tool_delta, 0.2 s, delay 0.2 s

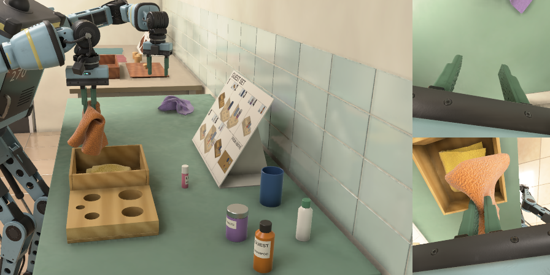R -316 365 1274, 0 100 0, -98 0 -21, 10. L -189 387 1933, 0 100 0, 98 0 -21, 59. Base. Camera 1391, 1 33 95, 100 -2 0

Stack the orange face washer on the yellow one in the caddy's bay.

R505502521500500501495 L500500500 B500500500
